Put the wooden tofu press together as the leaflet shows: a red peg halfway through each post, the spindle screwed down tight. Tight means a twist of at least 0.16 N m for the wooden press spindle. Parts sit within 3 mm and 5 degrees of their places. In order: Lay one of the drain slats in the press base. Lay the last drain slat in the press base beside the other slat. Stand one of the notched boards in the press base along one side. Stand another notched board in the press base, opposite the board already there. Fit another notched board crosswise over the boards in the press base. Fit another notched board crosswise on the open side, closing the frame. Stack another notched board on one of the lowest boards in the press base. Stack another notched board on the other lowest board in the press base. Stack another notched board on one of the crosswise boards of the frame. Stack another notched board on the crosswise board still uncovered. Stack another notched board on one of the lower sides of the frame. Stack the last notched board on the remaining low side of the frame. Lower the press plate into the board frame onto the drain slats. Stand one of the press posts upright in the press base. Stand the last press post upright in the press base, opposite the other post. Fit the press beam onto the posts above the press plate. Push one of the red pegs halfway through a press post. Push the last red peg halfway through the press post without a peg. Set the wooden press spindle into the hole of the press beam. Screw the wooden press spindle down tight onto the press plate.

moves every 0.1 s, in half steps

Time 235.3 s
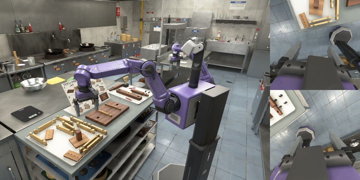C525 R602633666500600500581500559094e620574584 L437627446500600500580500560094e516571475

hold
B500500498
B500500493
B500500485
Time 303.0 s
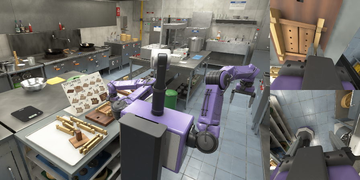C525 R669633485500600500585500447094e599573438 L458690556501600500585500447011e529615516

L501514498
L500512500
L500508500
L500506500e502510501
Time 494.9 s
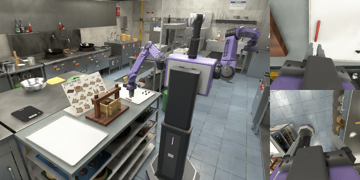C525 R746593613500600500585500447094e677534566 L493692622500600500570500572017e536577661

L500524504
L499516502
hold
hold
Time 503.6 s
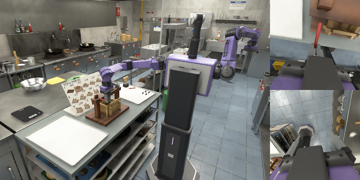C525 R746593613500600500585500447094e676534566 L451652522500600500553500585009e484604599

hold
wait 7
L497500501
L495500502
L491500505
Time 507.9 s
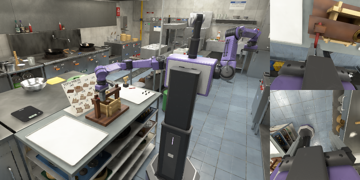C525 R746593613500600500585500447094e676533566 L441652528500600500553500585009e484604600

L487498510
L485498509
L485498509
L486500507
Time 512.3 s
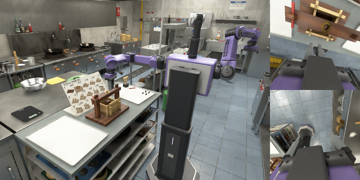C525 R746593613500600500585500447094e676533566 L456638552499600499543501590018e492593628

L562494620501484498500e581456611
L561498622503484499500e592456605
L563498623503484499500
L560498624501484498500
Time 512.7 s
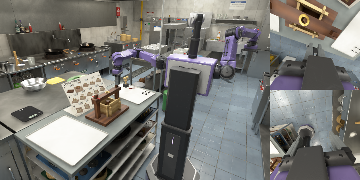C525 R746593613500600500585500447094e676533566 L467637573498600500534501594018e508586647

L557498622501484498500
L551504624501484498500
L549512625501484498500e631484556
L546524626501484498500e632492543
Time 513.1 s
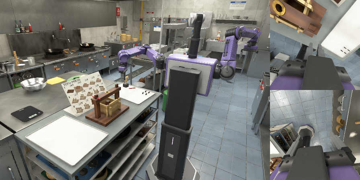C525 R746593613500600500585500447094e676533566 L476637595499600500525501597018e530581660

L544536625501484498500e630496532
L541544624503482499500e622496520
L534550623503482499500e611496510
L531552622503482499500e599496503
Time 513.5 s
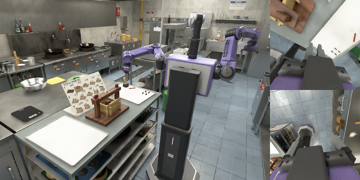C525 R746593613500600500585500447094e676534566 L483645617499600500514500599018e552581665

L528554623501482498500e587498500
L530554624500482500500e579500494
L530556624500484500500e568502494
L532560624502484501500e556506491
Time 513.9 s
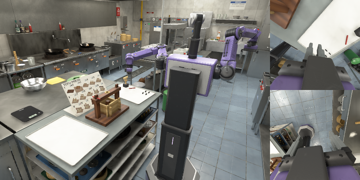C525 R746593613500600500585500447094e676534566 L487653636499600499505501600018e567581664

L530562624502482501500e542510494
L529564621503482499500e532516496
L530566619503482499500e525520498
L531568616502482501500e518524499
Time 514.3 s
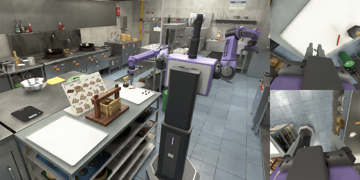C525 R747593613500600500585500447094e676534566 L492664657500600499494501600018e573584664

L529570615502482501500e511528500
L528568617502482501500e503532503
L528570617502482501500e496538505
L528568612502482501500e489538506
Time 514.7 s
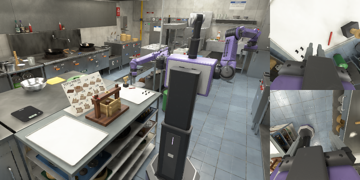C525 R746593613500600500585500447094e676533566 L498678680499600499482501598018e574590664

L526570602502484501500e484542506
L520566585502486501500e481544505
L517562568502490501500e481544503
L509552545502492501500e481536503
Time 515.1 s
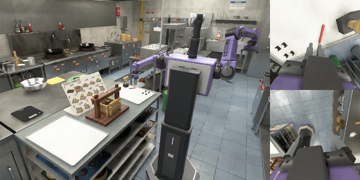C525 R746593614500600500585500447094e676533566 L502689695499600499473501596018e571597665

L503542528e484530502
L498528514e488520502
L497518507e494514499
hold
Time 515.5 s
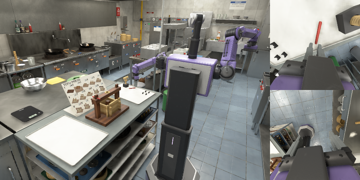C525 R746593613500600500585500447094e676534566 L503696700499600499471500596018e569602665

hold
L500500500
L500500500500498500500
hold
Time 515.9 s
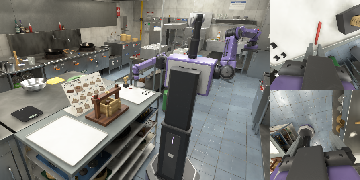C525 R746593613500600500585500447094e676533566 L503697700499600500470500596018e569602665

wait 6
L500502500
L498504499
L497510501
L497512503
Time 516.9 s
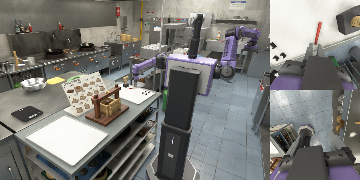C525 R746593613500600500585500447094e676533566 L503697700499600500470500595018e568602665

L497516503
L499514502
L499514502
L500512500
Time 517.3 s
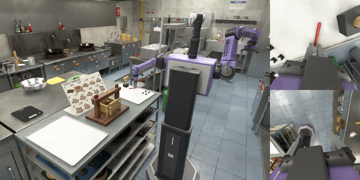C525 R746593613500600500585500447094e676533566 L503700701499600500470500595018e567604665

L498512499
L500510500
L500508500
hold
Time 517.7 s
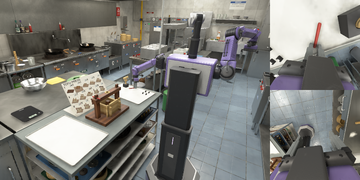C525 R746593613500600500585500447094e676533566 L502702701499600500470500595018e567605665

hold
hold
hold
L500500500
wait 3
L500500500500500500490
hold
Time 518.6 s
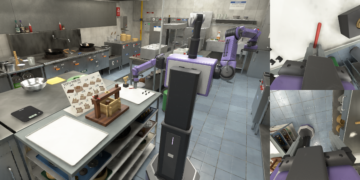C525 R746593613500600500585500447094e676533566 L502702701499600500470500595012e566605665

hold
hold
hold
L501500498500500500497
hold
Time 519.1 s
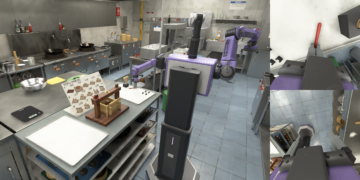C525 R746593613500600500585500447094e676533566 L502702701499600500470500595009e566605665

hold
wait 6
L500496500
L498490499
L497482501
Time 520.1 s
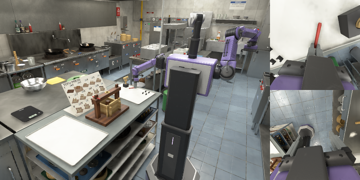C525 R746593613500600500585500447094e676533566 L502701701499600500470500595009e567605665

L498472499e508488501
L498462490500504500500
L497450477500506500500
L495440461500510500500
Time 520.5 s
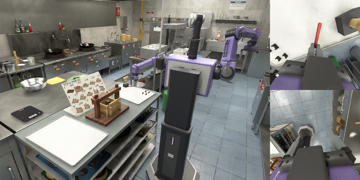C525 R746593614500600500585500447094e676534566 L502694698499600500472500596009e569601665

L492434447500512500500e522456499
L487430429500518500500e524456495
L485428413498522499500e525456493
L483428402498524499500e520458493
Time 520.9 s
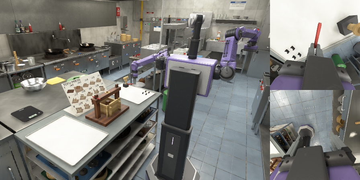C525 R746593613500600500585500447094e676534566 L500682686499600500483500599009e573593664

L484428395498526499500e518460493
L481432392498526499500e511464494
L480434389498526499500e504470495
L481436387498524499500e499474497
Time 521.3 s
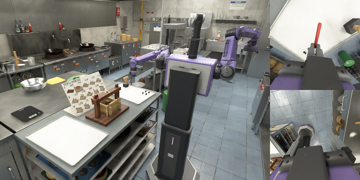C525 R746593613500600500585500447094e676534566 L497670667499600501499499600009e576586663

L482438386498524499500e492478499
L482442386498524499500e487484501
L482446386498524499500e479488504
L480446383498524499500e469492506
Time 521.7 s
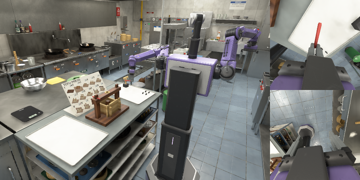C525 R746593613500600500585500447094e676534566 L494660647500600500513500599009e574583663

L481446381498522499500e459494509
L481446381498522499500e450498509
L482446384500522500500e440502509
L482454384500522500500e431506510
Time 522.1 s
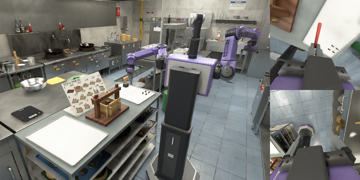C525 R746593613500600500585500447094e676534566 L490650627500600501527499596009e566582665

L484460384498522499500e421508507
L486470385497520501500e412512503
L488478386497520501500e403514498
L487486388498518499500e395516492
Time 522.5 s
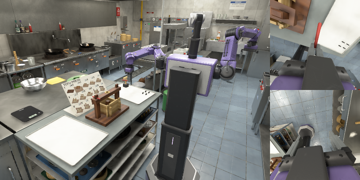C525 R746593613500600500585500447094e676534566 L488645607499600501539500592009e551583665

L485492392498516499500e390518483
L487498399498516499500e393518476
L488504406499514502500e400518470
L490510417499512502500
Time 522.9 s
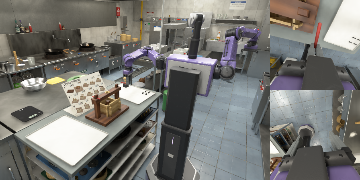C525 R746593613500600500585500447094e677534566 L486645589500600501547499588009e531586661

L491516429499510502500
L490522446498508499500
L492526457498506499500
L494526469498504499500
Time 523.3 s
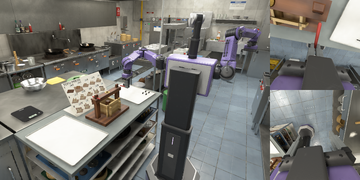C525 R746593613500600500585500447094e677534566 L485649579500600500551500586009e519588656

L495524476499504502500
L497518486
L499512491
L500504496
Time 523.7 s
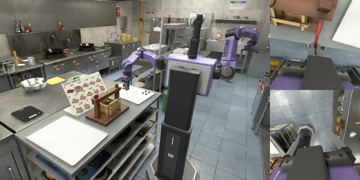C525 R746593613500600500585500447094e676534566 L484652577499600500553500585009e516589654

hold
hold
L500500500
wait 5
L497500501
L495502502
L493502506
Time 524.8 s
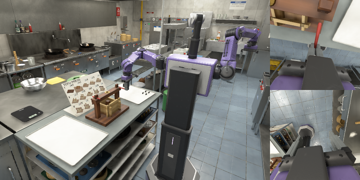C525 R746593613500600500585500447094e676534566 L484652577499600500553500585009e516589654

L491502507
L490502509
L488502508
L490502509
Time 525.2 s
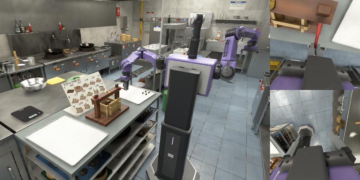C525 R746593613500600500585500447094e676534566 L482652578499600500553500585009e516589654

L489500506
L489500506
L489500506
L489500506
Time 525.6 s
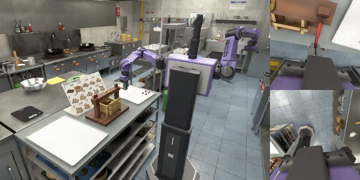C525 R747593613500600500585500447094e676534566 L480652579499600500553500585009e517588654

L488500508
L488500508
L491500507
L494498504
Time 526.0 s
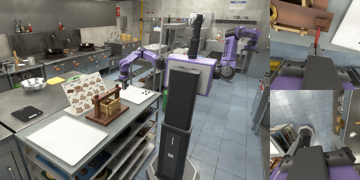C525 R746593613500600500585500447094e676534566 L478652581499600500553500585009e517588655

L495498502
hold
hold
hold
